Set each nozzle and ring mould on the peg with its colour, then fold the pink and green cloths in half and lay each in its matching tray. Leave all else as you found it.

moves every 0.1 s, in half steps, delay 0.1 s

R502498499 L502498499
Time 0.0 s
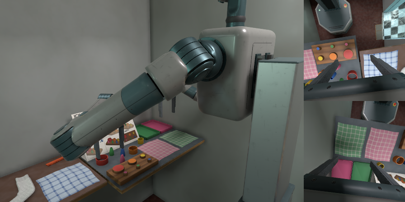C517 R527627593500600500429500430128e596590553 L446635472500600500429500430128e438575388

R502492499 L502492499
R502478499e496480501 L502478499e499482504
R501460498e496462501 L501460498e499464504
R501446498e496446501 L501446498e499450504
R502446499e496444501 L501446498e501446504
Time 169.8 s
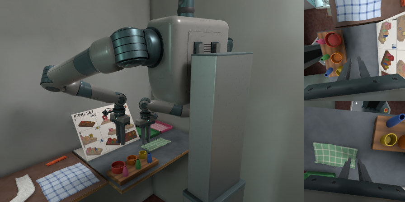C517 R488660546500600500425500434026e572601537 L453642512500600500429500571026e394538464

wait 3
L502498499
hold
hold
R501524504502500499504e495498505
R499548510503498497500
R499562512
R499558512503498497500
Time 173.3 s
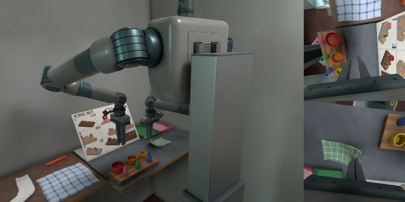C517 R493657553493599508426500433003e582600540 L454642512500600500429500571026e394538464

R532422527515528514500
R541406534519536515500
R545396539520540518500
R547392540520542518500e542490505
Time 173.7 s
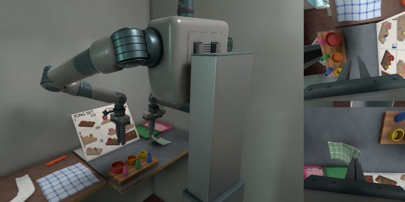C517 R497647557488598515418499443003e588599539 L454642512500600500429500571026e394538464

R547396542520544518500
R547406542520544520500
R541428540513544520500
R534448534504544522500
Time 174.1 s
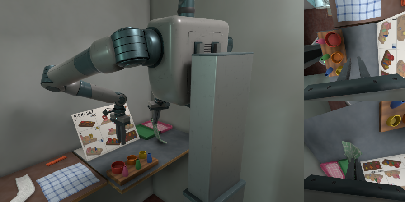C517 R505629564482594530406493466003e596598539 L454642512500600500429500571026e394538464

R529464531498544524500
R525476530495544526500
R523484529493544525500
R521488529493544525500
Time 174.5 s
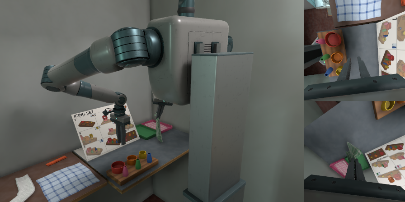C517 R510624569478591534403480489003e600600535 L454642512500600500429500571026e394538464

R519492528491542525500
R519492528491542525500
R517496529491542527500e511514466
R515496529493544527500e507514465
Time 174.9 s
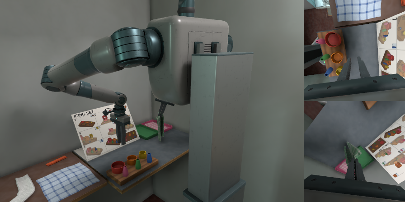C517 R512622574474590535406469510003e602601530 L454642512500600500429500571026e394538464

R511500530493544527500e500516463
R504502532491542525500
R491510547490542522500
R475518564487540517500
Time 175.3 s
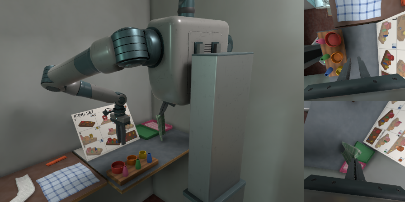C517 R514623580469587537418456537003e602605523 L454642512500600500429500571026e394538464

R448532579486536513500
R427544586485534510500
R415554585486528507500
R415560578486520507500e397492536
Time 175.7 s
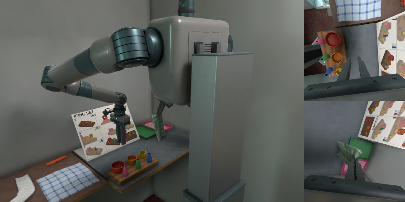C517 R506628592470588536431454556003e587606526 L454642512500600500429500571026e394538464

R421564570486512505500e412484541
R427566563486504505500
R430568558487500503500
R433570555487498503500
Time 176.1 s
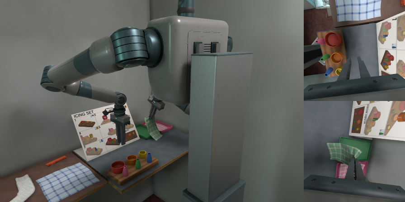C517 R493639604471591530436458564003e573604532 L454642512500600500429500571026e394538464

R434572553487496503500
R434572553487496503500
R435572555487496503500
R436570553487498503500
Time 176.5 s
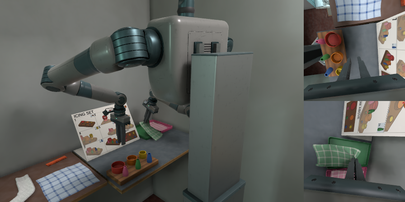C517 R484650612470592524436462566003e565600537 L454642512500600500429500571026e394538464

R441564548489498501500
R449556542491498502500
R457548536
R464540534
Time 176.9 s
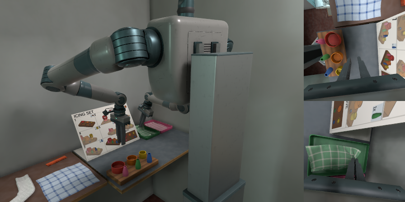C517 R473662622468593516435466568003e548590547 L454642512500600500429500571026e394538464

R475528524
R486516515
hold
hold
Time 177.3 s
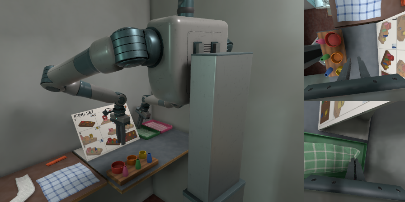C517 R468667626468593515435467568003e543585550 L454642512500600500429500571026e394538464

hold
hold
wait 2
R501496498500500500525
hold
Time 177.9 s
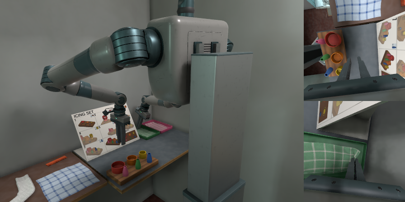C517 R468667626468593516435466568006e542585550 L454642512500600500429500571026e394538464

hold
R503498497
R503482497
R503454497
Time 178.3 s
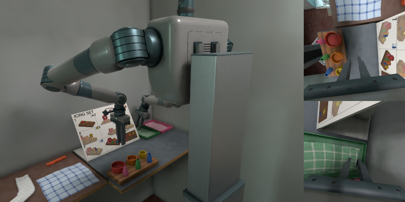C517 R468667626468593515435466568028e542585550 L454642512500600500429500571026e394538464

R511426489501500498540
R529412469503500497540
R552418444503502495540e570550469
R573436420504502493516
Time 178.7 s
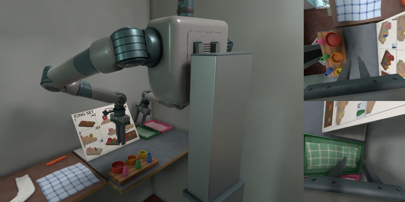C517 R470656623469594516435466568068e546588549 L454642512500600500429500571026e394538464

R588454406502502492500
R596466398502502492500
R597470396503502490500
R599472394503502490500
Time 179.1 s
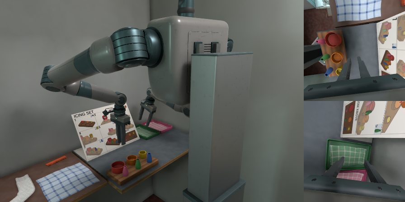C517 R486648607473594519434468568080e565600537 L454642512500600500429500571026e394538464

R591472400503500490500
R582476412503500490500e571526453
R561482434e552516468
R539490457
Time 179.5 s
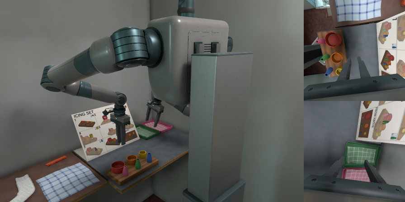C517 R499644593478595522433469568080e577606528 L454642512500600500429500571026e394538464

hold
R509498490
hold
hold
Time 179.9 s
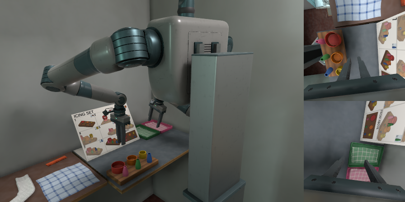C517 R501644590479595521433470568080e580606526 L454642512500600500429500571026e394538464

hold
hold
hold
hold
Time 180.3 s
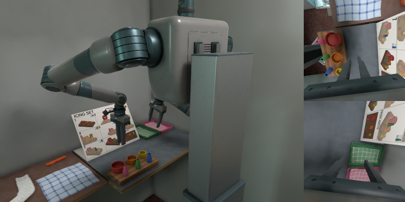C517 R501644590479595521433470568080e580606526 L454642512500600500429500571026e394538464

hold
hold
hold
hold
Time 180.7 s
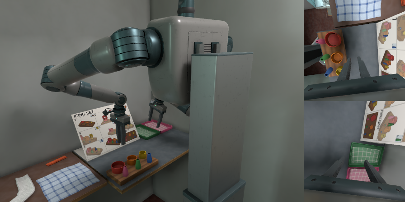C517 R501644590479595521433470568080e580606526 L454642512500600500429500571026e394538464

done
